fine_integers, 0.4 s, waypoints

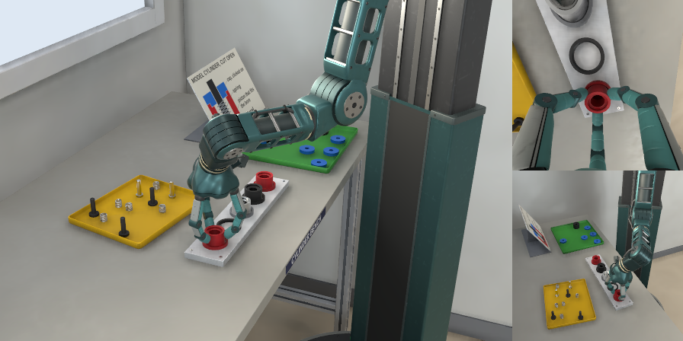R 394 -77 864, 0 0 -100, 25 97 0, 35, tips 0 -26 152, 22 13 152, -22 13 152. Base. Camera 1043 892 1576, -55 -71 -45, -79 61 1
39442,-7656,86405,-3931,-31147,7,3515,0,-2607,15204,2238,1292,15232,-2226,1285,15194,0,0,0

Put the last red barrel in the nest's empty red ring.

39444,-7658,86477,-3930,-31144,8,4228,0,-3068,15214,2707,1561,15251,-2645,1504,15214,7,2,3
